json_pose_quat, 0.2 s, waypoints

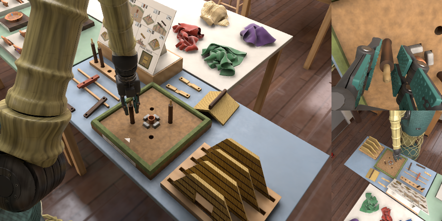R 552 -266 92, 0 1 -100, 49 -87 0, 26. Base. Camera -172 -583 877, 68 16 -72, 24 -97 0
{"arm": {"position": [0.552, -0.266, 0.092], "rotation": [0.003, -0.967, -0.254, -0.001], "gripper": 0.026}, "base": [0.000, 0.000, 0.000]}

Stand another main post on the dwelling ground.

{"arm": {"rotation": [0.002, -0.967, -0.254, -0.001], "gripper": 0.028}}
